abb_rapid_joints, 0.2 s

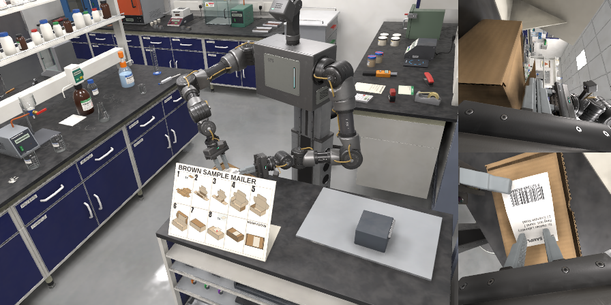R joints 78 17 -93 88 -63 -1 67, 520 -27 982, -4 37 -93, 100 3 -3, 30. L joints 0 20 -52 109 29 -9 -91, 490 63 989, 91 -41 0, -7 -16 98, 0. Torso joints 874. Base. Camera 1415 1117 1995, -53 -65 -54, -73 68 -9
T_ROB_R: MoveAbsJ [78.1,17.1,-93.0,88.1,-63.4,-1.4,66.7], vmax, fine, tool0;
T_ROB_R: g_MoveTo 29.9;
T_ROB_L: MoveAbsJ [-0.1,20.0,-51.7,109.3,28.9,-9.1,-91.1], vmax, fine, tool0;
T_ROB_L: g_MoveTo 0.0;
Set_torso [873.8];
Set_base [0.0,0.0,0.0];

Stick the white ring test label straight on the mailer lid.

T_ROB_R: MoveAbsJ [77.9,16.9,-93.2,87.3,-63.4,-1.0,66.3], vmax, fine, tool0;
T_ROB_L: g_MoveTo 1.1;
